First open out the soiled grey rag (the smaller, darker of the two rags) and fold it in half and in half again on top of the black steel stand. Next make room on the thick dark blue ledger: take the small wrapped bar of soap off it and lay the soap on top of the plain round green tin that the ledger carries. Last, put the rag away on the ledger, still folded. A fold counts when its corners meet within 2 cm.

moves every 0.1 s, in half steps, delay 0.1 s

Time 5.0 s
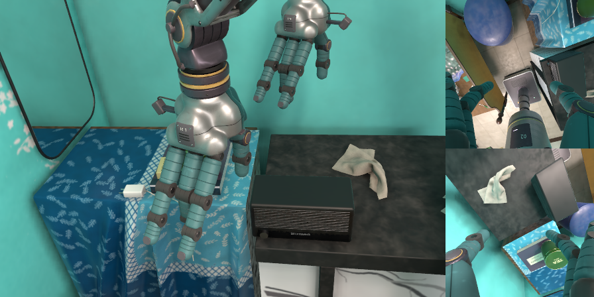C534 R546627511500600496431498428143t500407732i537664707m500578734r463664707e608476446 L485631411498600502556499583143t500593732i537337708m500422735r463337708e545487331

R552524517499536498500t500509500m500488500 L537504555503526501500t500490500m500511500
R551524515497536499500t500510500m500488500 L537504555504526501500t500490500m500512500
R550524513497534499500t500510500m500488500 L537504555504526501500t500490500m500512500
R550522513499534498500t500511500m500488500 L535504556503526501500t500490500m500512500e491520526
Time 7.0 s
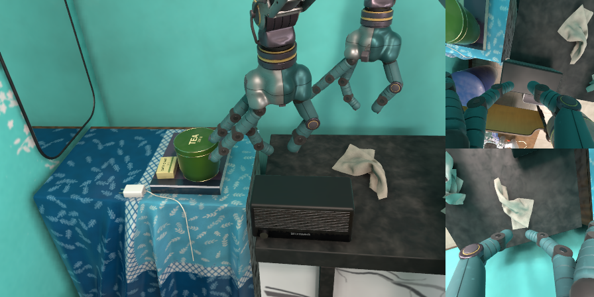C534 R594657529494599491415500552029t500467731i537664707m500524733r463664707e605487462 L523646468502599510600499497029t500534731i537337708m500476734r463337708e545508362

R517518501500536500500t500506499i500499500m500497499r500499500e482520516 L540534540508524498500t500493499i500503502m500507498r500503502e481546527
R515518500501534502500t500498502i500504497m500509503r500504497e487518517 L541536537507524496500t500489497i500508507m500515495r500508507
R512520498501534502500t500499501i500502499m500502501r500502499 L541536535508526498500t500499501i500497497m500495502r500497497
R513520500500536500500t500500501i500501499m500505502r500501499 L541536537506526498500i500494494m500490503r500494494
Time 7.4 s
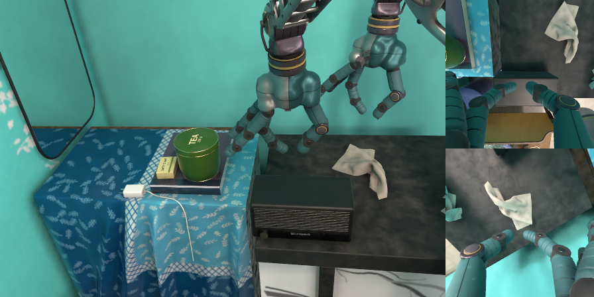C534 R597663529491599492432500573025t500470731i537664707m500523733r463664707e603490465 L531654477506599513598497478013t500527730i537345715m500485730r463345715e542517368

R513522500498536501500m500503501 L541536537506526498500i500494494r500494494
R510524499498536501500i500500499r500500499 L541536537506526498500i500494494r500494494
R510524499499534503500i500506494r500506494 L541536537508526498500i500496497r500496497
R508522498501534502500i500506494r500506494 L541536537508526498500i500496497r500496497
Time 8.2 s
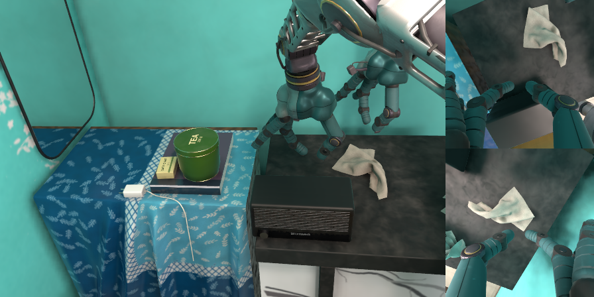C534 R600674530488599496479501598027t500471732i537658712m500526735r463658712e600496471 L548671494514598514582496442029t500530732i537339709m500473734r463339709e543538381

R506530498501532502500 L538536534506524498500
R506538498501528502500i500507494r500507494 L536530533506522498500
R501544497501518502500 L530524528506516500500
R497546499 L523518518506512500500
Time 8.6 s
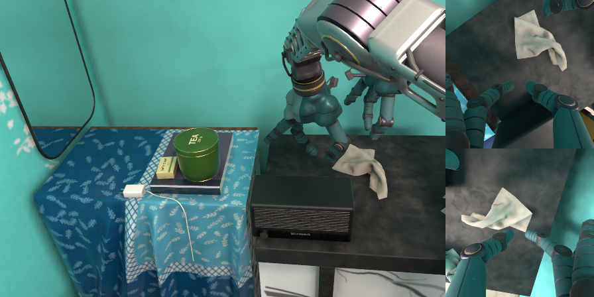C534 R601682531486599499502502600027t500471732i537660711m500526735r463660711e599502475 L556679502519597514570497428029t500530732i537335706m500473734r463336707e545549387

R497532499500500500500 L516508510504506501500
R499512496 L506500500502502499500
hold
hold
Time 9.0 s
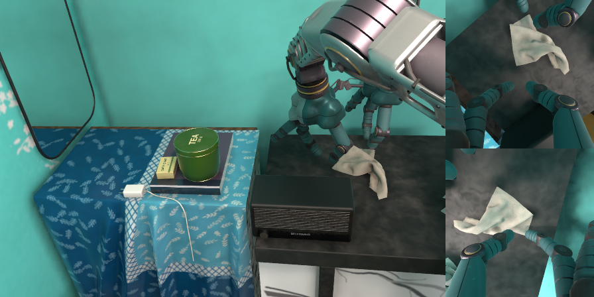C534 R600689531486599498503503600027t500471732i537664707m500526735r463664707e598505478 L558681504519597514566498425029t500530732i537336707m500473734r463336707e546551388

hold
hold
hold
R501494497 L503494495
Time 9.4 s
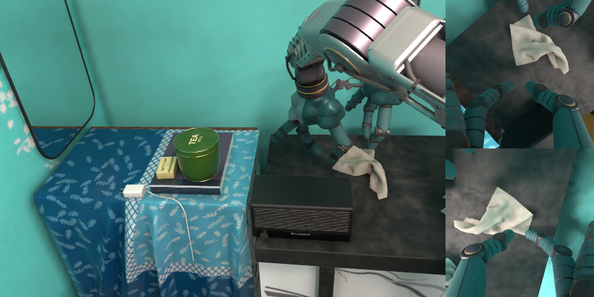C534 R601688531486599499503502600027t500471732i537664707m500526735r463664707e598505478 L558681504519597515566498425029t500530732i537336707m500473734r463336707e546550388

hold
hold
hold
hold
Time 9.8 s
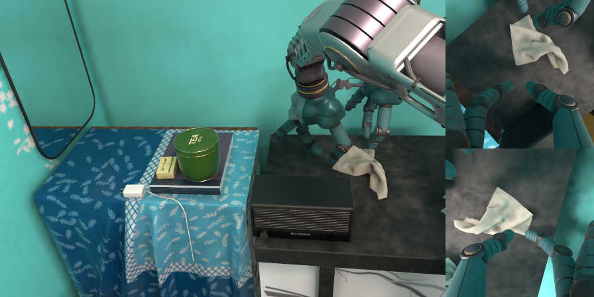C534 R600688531486599499503502600027t500471732i537664707m500526735r463664707e598505478 L558681504519597515567498425029t500530732i537336707m500473734r463336707e545550388

R503518497
R503540497
R503550497
R504542499e495542529
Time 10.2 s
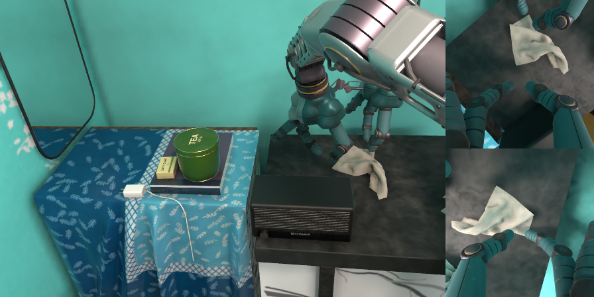C534 R601692531486599498503502600027t500471732i537665706m500526735r463665706e598508480 L558681504519597515567498425029t500530732i537336707m500473734r463336707e545550388

R503524495e495528518
Re499514509
hold
hold
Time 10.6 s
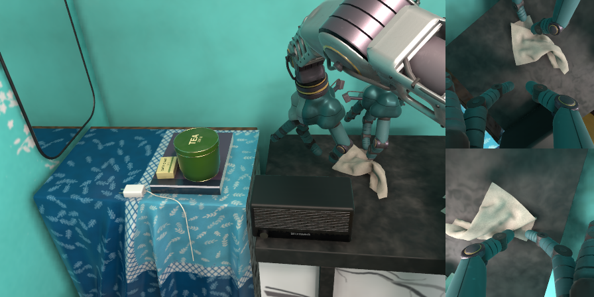C534 R601699531486599498503502600027t500471732i537665706m500526735r463665706e598513484 L558681504519597515567498425029t500530732i537336707m500473734r463336707e545550388

hold
R502498499
hold
hold
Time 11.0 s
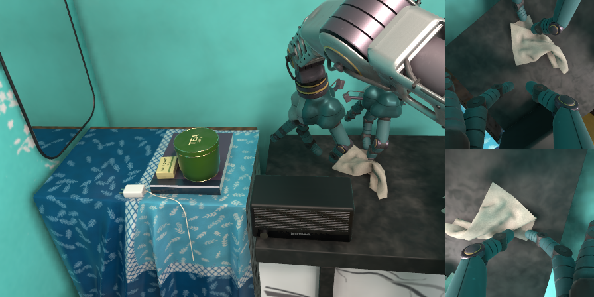C534 R601699531486599499503502600027t500471732i537665706m500526735r463665706e598513484 L558681504520597515567498425029t500530732i537336707m500473734r463336707e545550388

R503496497
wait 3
R501498497
R501500497
R501502497
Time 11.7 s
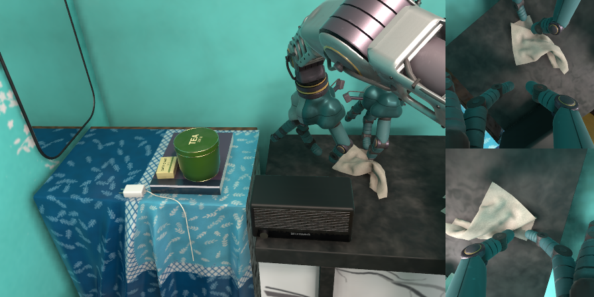C534 R601699531486599498503502600027t500471732i537665706m500526735r463665706e598513484 L558681504519597515567498425029t500530732i537336707m500473734r463336707e545550388

R501502497
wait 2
Rt500505500m500496500
R501502497
Rm500496500
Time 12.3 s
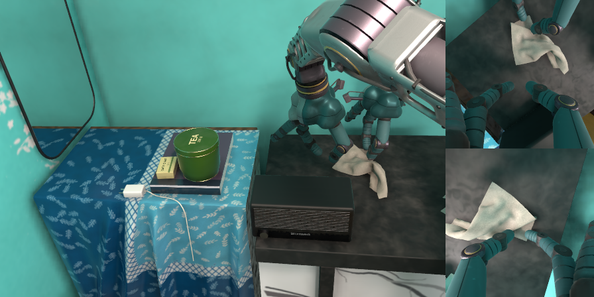C534 R601699531486599499503502600026t500471732i537665706m500525734r463665706e598513484 L558681504519597515567498425029t500530732i537336707m500473734r463336707e545550388

R501502497t500504500m500496500
Rt500504501
Rm500497501
Rt500504501m500497501
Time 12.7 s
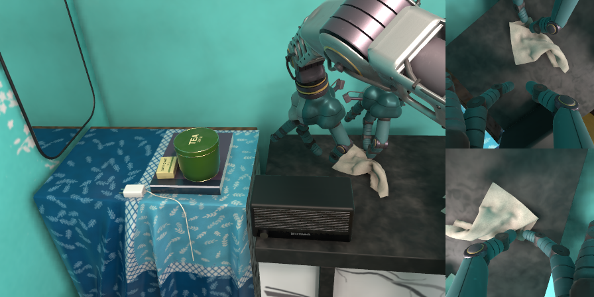C534 R601699531486599498503502600013t500478732i537665706m500519734r463665706e598513484 L558681504519597515567498425029t500530732i537336707m500473734r463336707e546550388

Rt500504500m500496500
Rt500505500m500495500
Rt500505500m500495500
hold
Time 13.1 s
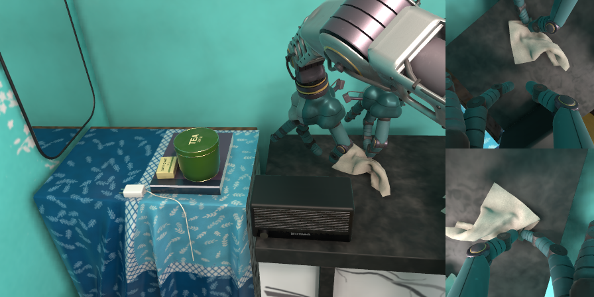C534 R601699531486599498503502600003t500483731i537665706m500514734r463665706e598513484 L558681504519597515567498425029t500530732i537336707m500473734r463336707e546550388

Rt500504500m500496500
Rt500499500m500495500
R501502497m500499500
Rt500506498i500498502m500491496r500498502
R503502495t500512495i500493506m500483492r500493506
Rt500517493i500488510m500476488r500488510
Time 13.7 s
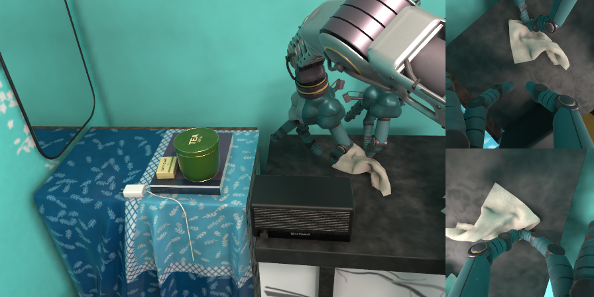C534 R601699531486599498503502600000t500484732i537664707m500512735r463664707e598513484 L558681504519597515567498425029t500530732i537336707m500473734r463336707e546550388

Ri500489509r500489509
Ri500490508m500476489r500490508
Ri500490507r500490507
Ri500489507r500489507
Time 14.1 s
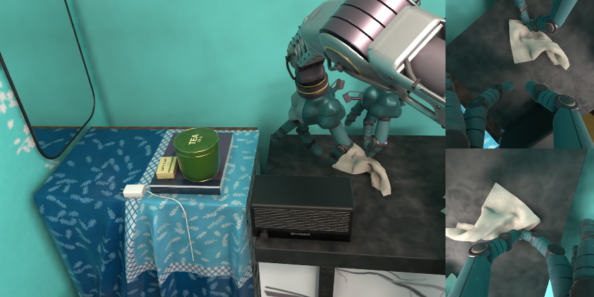C534 R601699531486599498503502600000t500485731i537650718m500512734r463650718e598513484 L558681504519597515567498425029t500530732i537336707m500473734r463336707e545550388

Ri500491506r500491506
Ri500490506r500490506
Ri500491505r500491505
Ri500494503r500494503
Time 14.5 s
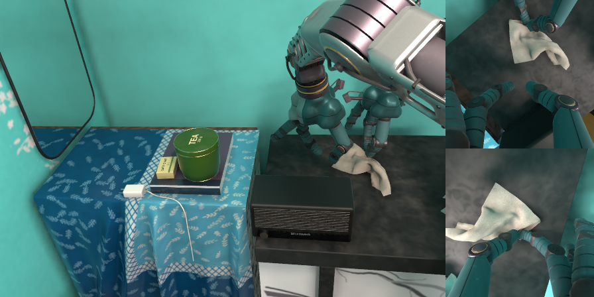C534 R601699531486599498503502600000t500485731i537637727m500512734r463637727e598513484 L558681504519597515567498425029t500530732i537336707m500473734r463336707e545550388

Ri500495502r500495502
Ri500495502r500495502
Ri500495502r500495502
Ri500494502r500494502
Ri500495502r500495502
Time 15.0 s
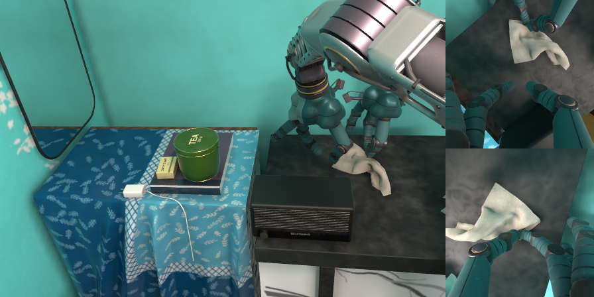C534 R601699531486599498503502600000t500485731i537627731m500512734r463627731e598513484 L558681504519597515567498425029t500530732i537336707m500473734r463336707e545550388

hold
hold
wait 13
R503500497500502506500 L514502506
R503498497497504511500 L528510514
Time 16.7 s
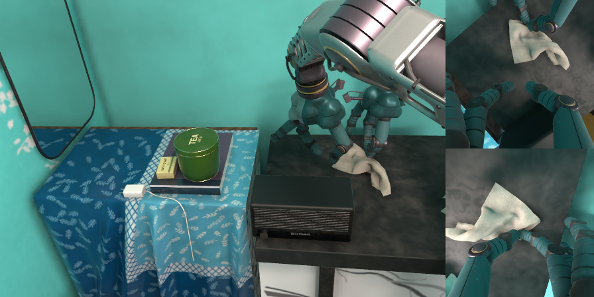C534 R601699531486599498503502600000t500485731i537624732m500512734r463625732e599513484 L558681504519597515567498425029t500530732i537336707m500473734r463336707e546550388

R508496498495506518500 L538514519
R508494498493506525500 L536514520
R510490497491508532500 L535514518
R508490498490508535500 L535514518
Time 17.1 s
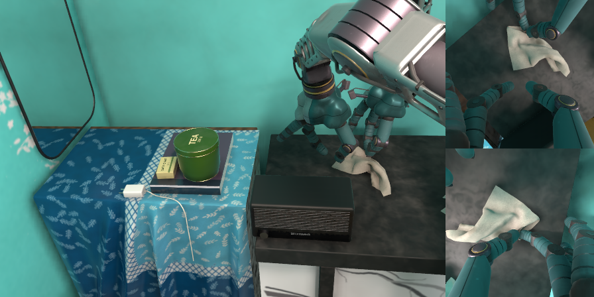C534 R601698531473596497506505600000t500485732i537624732m500512734r463629730e611514488 L565684508520597514566497425029t500530732i537336707m500473734r463336707e552555393

R505490496491508532500 L534512521
R504492494492508528500 L534514521
R503494495492506521500 L531512517
R503496495492504515500 L528510514
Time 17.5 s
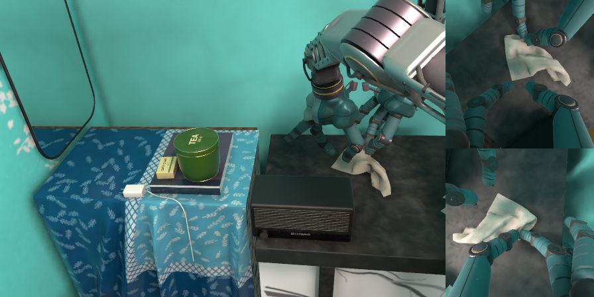C534 R601696532455589495509510599000t500485732i537624732m500512734r463631729e621518492 L572688513520597514566497425029t500530732i537336707m500473734r463336707e557560397

L517504507
hold
R499498492497502503500
hold
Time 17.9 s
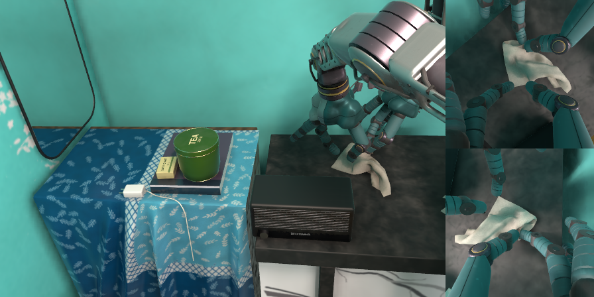C534 R602696532451587494510512599000t500485732i537624732m500512734r463632728e623520493 L575690515519597514566498425029t500530732i537336707m500473734r463336707e559561398

hold
L503496497
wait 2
L503494495
hold
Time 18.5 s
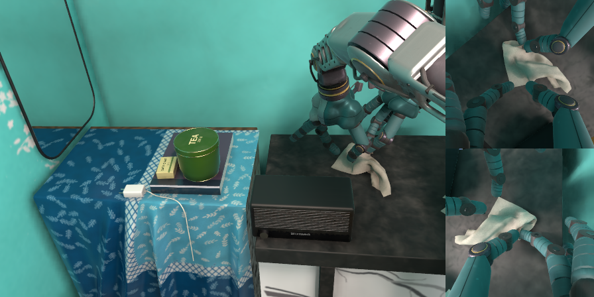C534 R601696532451587495510512599000t500485732i537624732m500512734r463632728e623520493 L575689515519597515567498425029t500530732i537336707m500473734r463336707e558560398

hold
hold
hold
R502498493 L500516500
R503496495 L501534502
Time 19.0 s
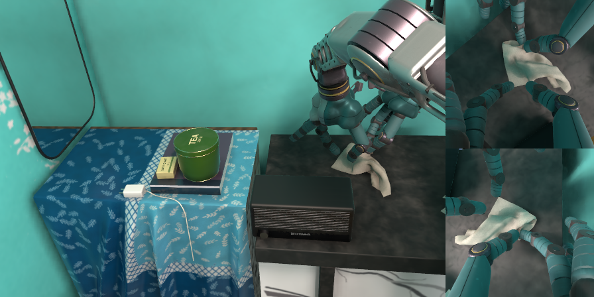C534 R601696532451587495510512599000t500485732i537624732m500512734r463632728e623520493 L575689515519597515567498425029t500530732i537336707m500473734r463336707e559561398

R501496497 L501544502
R502496499 L501536504
L500518500
L501504497
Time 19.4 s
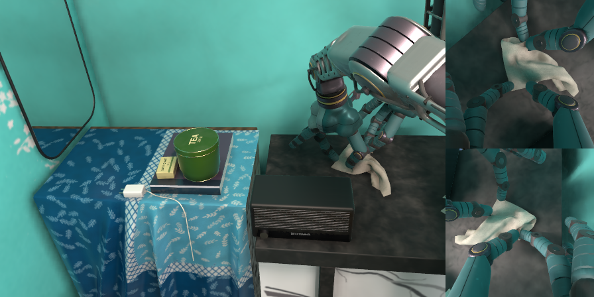C534 R602696532451587494510512599000t500485732i537624732m500512734r463631729e623520493 L574698516520597514566497425029t500530732i537336707m500473734r463336707e560569400

hold
hold
hold
L501498497
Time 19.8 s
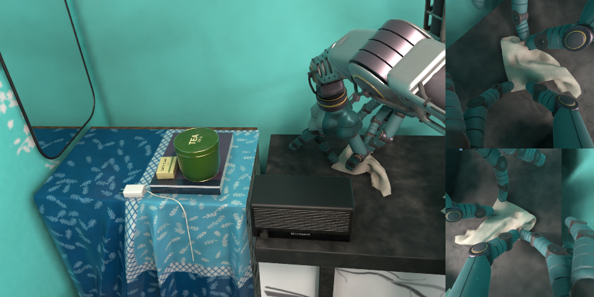C534 R602696532450587494510512599000t500485732i537624732m500512734r463631729e623520493 L574698516520597515566498425029t500530732i537336707m500473734r463336707e560568400

L503500497
L503504497
L504504499
L504504499
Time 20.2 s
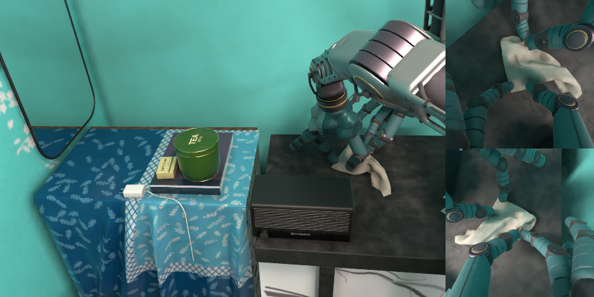C534 R602696532450587494510512599000t500485732i537624732m500512734r463631729e623520493 L575700516520597514567498425029t500530732i537336707m500473734r463336707e560569400

L505504496t500499500
Lt500495500m500504501
hold
Lt500495500
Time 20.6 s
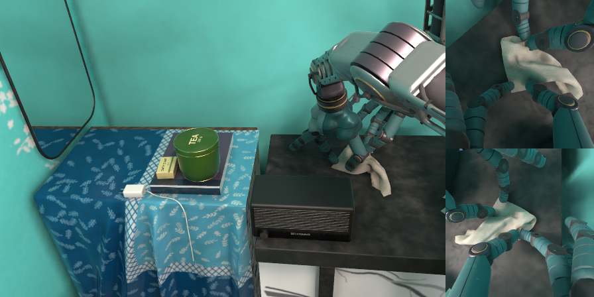C534 R602696532450587494510512599000t500485732i537624732m500512734r463631729e623520493 L575700516519597515567498425023t500527732i537336707m500476734r463336707e561569400

Lt500495500m500505500
Lt500495500m500505500
L503504495t500495500m500505500
Lt500495500m500504500
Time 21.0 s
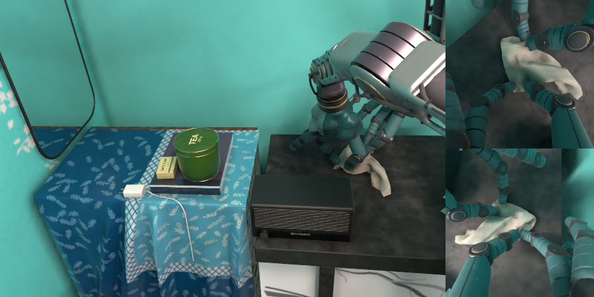C534 R602696532450587494510512599000t500485732i537624732m500512734r463631729e623520493 L575700516520597515567498425014t500523732i537336707m500481734r463336707e561569400

Lt500495500m500504500
Lt500495500m500504500
L501502497t500495500m500504500
Lt500495500m500504500
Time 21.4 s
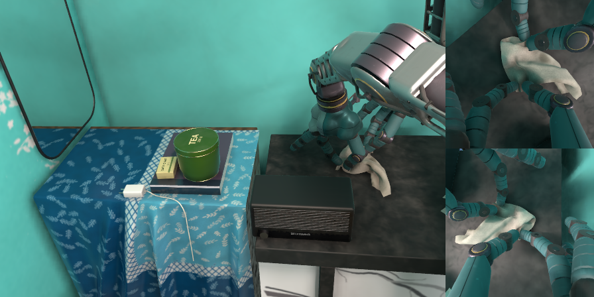C534 R602696532450587494510512599000t500485732i537624732m500512734r463631729e623520493 L575700516520597514567497425005t500519732i537336707m500485734r463336707e561570400

Lt500495500m500504500
Lt500494500m500505500
Lt500494500m500505500
Lt500493500m500506500
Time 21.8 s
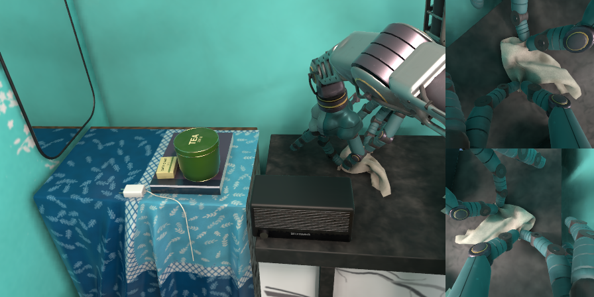C534 R602696532450587494510512599000t500485732i537624732m500512734r463631729e623520493 L575699516520597514567497425000t500516733i537336707m500488735r463336707e561570400

L499504496t500496498m500505498
L499504496t500489495i500504503m500515493r500504503
Lt500482492i500509507m500524489r500509507
L499502496t500479491i500510509m500528487r500510508
Li500510508r500510508
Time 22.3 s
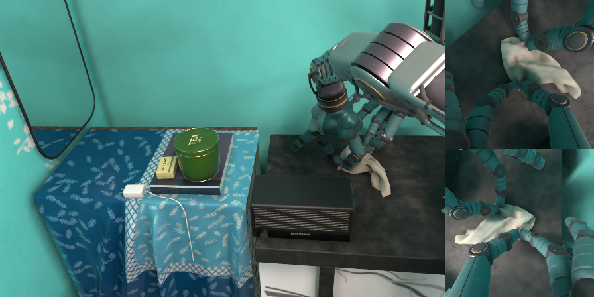C534 R602696532450587494510512599000t500485732i537624732m500512734r463631729e623520493 L575699516520597514567497425000t500516733i537342712m500489735r463342712e561570400

Li500510508r500510507
Li500510507r500510507
Li500511507r500511507
Li500511507r500511507
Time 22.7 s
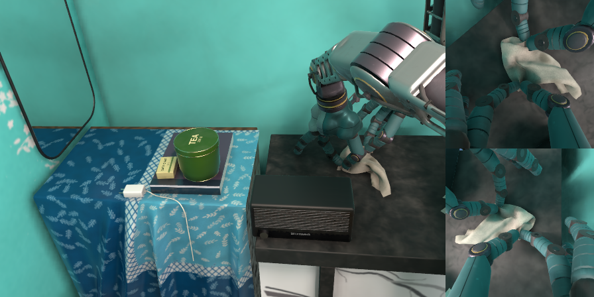C534 R602696532450587494510512599000t500485732i537624732m500512734r463631729e623520493 L575699516520597514567497425000t500516733i537354721m500489735r463354721e561569400

Li500511506r500511506
Li500509505r500511506
R503484495 L504496494i500507503r500511506
R505464496 L509486489i500507503r500510505
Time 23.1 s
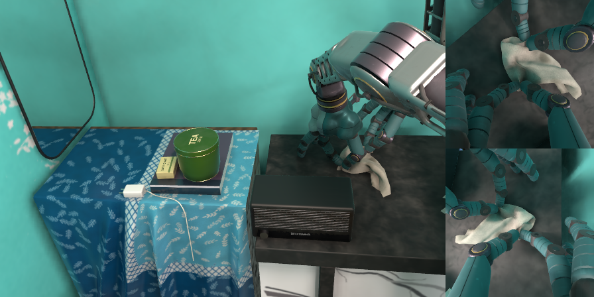C534 R602696532450587494510512599000t500485732i537624732m500512734r463631729e623520493 L575699516520597514567497425000t500516733i537367728m500489735r463367728e560569400

R510444497 L517474480i500506503
R514436498499496498500 L521460474i500506502
R513440500501488497500 L524450471
R511452503503476497500 L525448473t500481492i500503501m500525488r500501501
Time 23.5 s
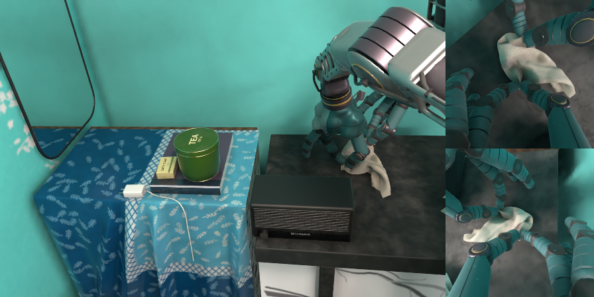C534 R603685532451587494509512599000t500484732i537624732m500512734r463625732e623511487 L578694513519597515567499426000t500516733i537375732m500489735r463375732e558558397

R512460505505468496500 L525450473t500480491m500527487r500501500
R511462507506464494500 L527452472
R512462505506466494500 L527450472
R513460502506466494500 L527448472
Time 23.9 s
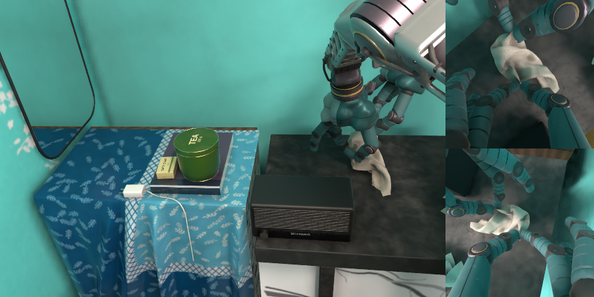C534 R606677533456589487487508599000t500484732i537624732m500512734r463625732e621507484 L583685507519597516567499426000t500516733i537376732m500489735r463376732e558545394

R513460502508466493500 L526448471
R511460503508466493500 L528450470
R511462501506466494500 L527450472
R511460503506466494500 L527450474
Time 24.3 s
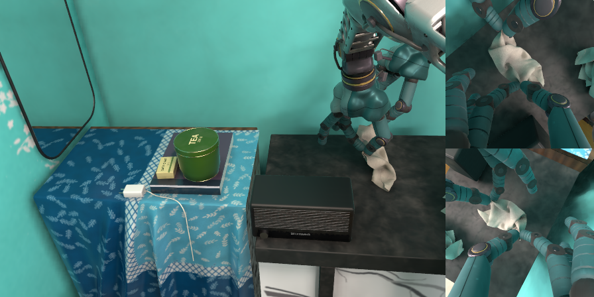C534 R608670534464592483464503593000t500484732i537624732m500512734r463625732e620502480 L588675502519597516567499426000t500516733i537376732m500489735r463376732e558534389

R514460504506466494500 L527452474497496499500i500499500
R513460502506466494500 L529454474496490499500e514468491
R511460503508466493500 L529454474496482501500e520464491
R511460503508466493500 L529452474496480501500e529460491
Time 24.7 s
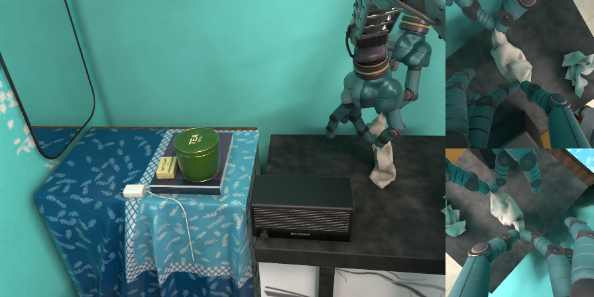C534 R611662535473594480442501582000t500484732i537624732m500512734r463625732e619498476 L594666497518597516571499429000t500516733i537375732m500489735r463376732e561523385

R510460499506466494500 L531454473496478501500
R513460500506466494500 L530452476496478501500
R511460501506468494500 L533452477496480501500
R511462501508468493500 L530454476496480501500
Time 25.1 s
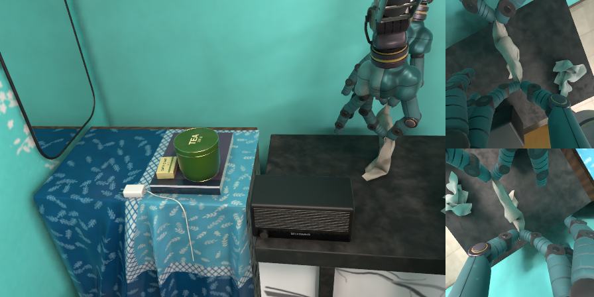C534 R613656535481596479426499567000t500484732i537624732m500512734r463625732e619494473 L599658493515597517580498441000t500516733i537375732m500489735r463376732e567515382

R513460500508466493500 L532454475496478501500
R512460498506466494500 L532454475496478501500
R513460500506468494500 L528456476496480501500
R511464501506470494500 L527462479496484501500
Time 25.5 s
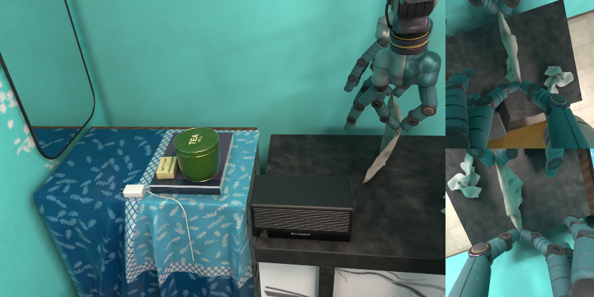C534 R616647536491598482410500544000t500484732i537624732m500512734r463625732e620488466 L605647487511598518590498456000t500516733i537375732m500489735r463376732e577502377

R508470499506474494500 L520470483498488501500
R506476498504480494500 L515476489498490501500
R504484499501488497500 L510484491498494501500
R504492499 L508492493
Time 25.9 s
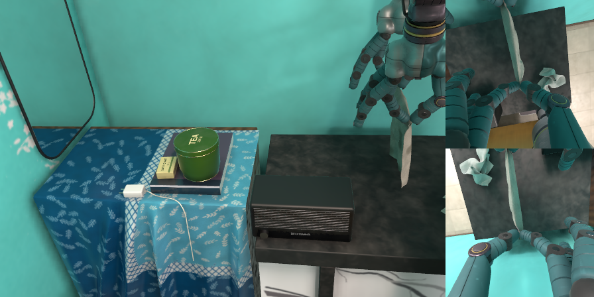C534 R618642536497599485404502528000t500485732i537624732m500512734r463625732e620485462 L609642485509598518594498465000t500516733i537375732m500489735r463376732e582498375

R504496499500500500500
Lt500484494i500502500m500521491r500501501
Lt500488495m500515494
Lt500488496i500501500
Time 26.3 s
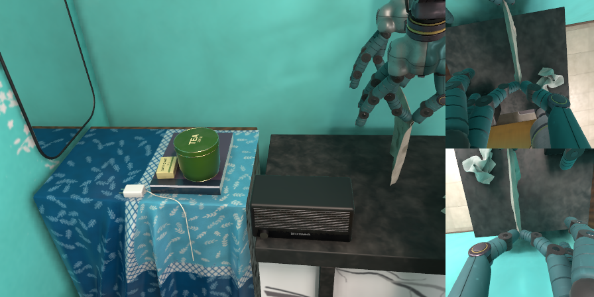C534 R618642537497599485404502527000t500485732i537624732m500512734r463625732e620485462 L609642485509598517594498465000t500516733i537377733m500488736r463376732e582498375

Li500499500
Lr500499500
hold
hold
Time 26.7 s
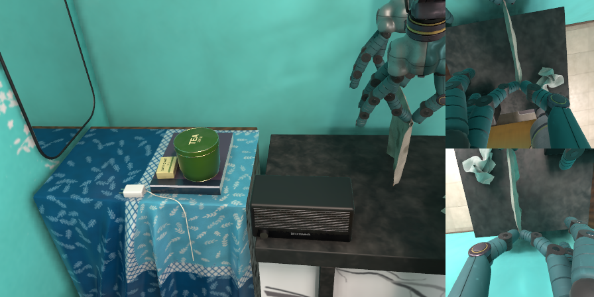C534 R618642537497599485404502527000t500485732i537624732m500512734r463625732e620485462 L609642484509598517594498465000t500515733i537376732m500488736r463376733e582498375

hold
hold
hold
R485512499 L485512500
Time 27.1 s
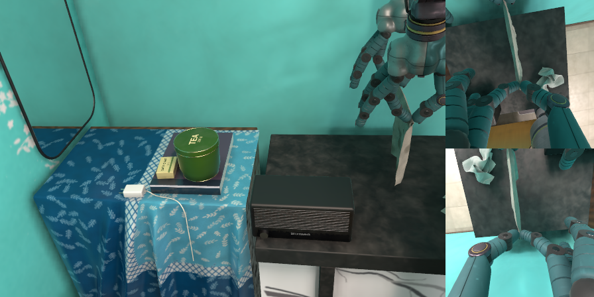C534 R618642537497599485404502527000t500485732i537624732m500512734r463625732e620485462 L609642484509598517594498465000t500515733i537376732m500488736r463376733e582498375

R467530502 L467530502
R447550506 L447550506t500488495m500517493
R439558511 L436558510i500499500r500500499
R433562509 L432562509t500486494m500519492
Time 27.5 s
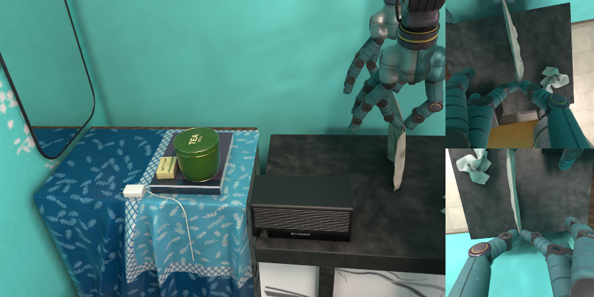C534 R612648538497599484404502527000t500485732i537624732m500512734r463625732e617488466 L603648485508598517594498465000t500515733i537376732m500488736r463376733e579502377

R435560506 L435562506t500485493m500522490e455552525
R437558508 L437560506t500483493m500524489
R437558508 L437558508t500482492m500526488
R435560508e450554535 L435560508t500480491m500528486
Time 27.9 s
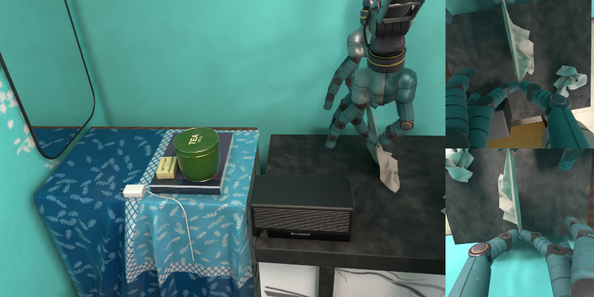C534 R596663541498599484404503527000t500485732i537624732m500512734r463625732e606500476 L587663488509598516594497465000t500515733i537375732m500488736r463376732e567514383

R433560509 L433562509
R435560508 L433562509i500501500
R436560510 L435560508
R438560509 L435560508
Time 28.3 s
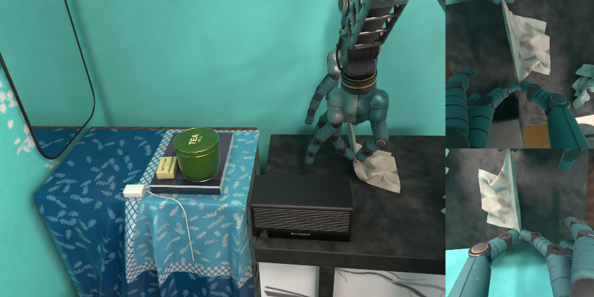C534 R582677543498599484404503527000t500485732i537624732m500512734r463625732e596511481 L573677491509598516593497465000t500515733i537376733m500488736r463376732e560526386

R435560508 L435560508
R435556508 L435556508
R436548510 L435548508
R438532509 L439534507
